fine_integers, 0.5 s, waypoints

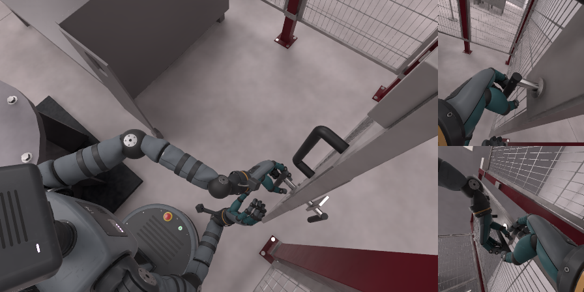R 434 -252 755, 87 -2 50, -41 -59 69, 52, tips 15 13 124, 21 80 126, 4 80 125, -12 81 122, -27 83 109. L 515 -308 812, 21 -79 -57, -95 -30 7, 23, tips 15 -27 124, 21 -66 125, 4 -66 125, -15 -60 120, -28 -67 109. Camera 293 -284 1576, 23 26 -94, 64 -77 -5
43389,-25247,75548,11392,5519,19533,5176,1523,1345,12418,2104,8014,12554,402,8029,12534,-1245,8128,12171,-2748,8296,10939,51535,-30752,81192,19305,-13540,9368,2337,1511,-2734,12438,2078,-6550,12517,390,-6593,12469,-1474,-5960,12019,-2812,-6661,10930

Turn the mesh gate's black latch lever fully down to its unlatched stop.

43280,-25319,75591,11386,5521,19525,5209,1536,1316,12420,2101,8031,12555,401,8026,12538,-1247,8197,12168,-2754,8238,10956,50680,-31140,81209,19288,-13459,9142,5175,1511,-1334,12438,2078,-8050,12517,390,-7993,12569,-1208,-7396,11803,-2731,-8336,10952
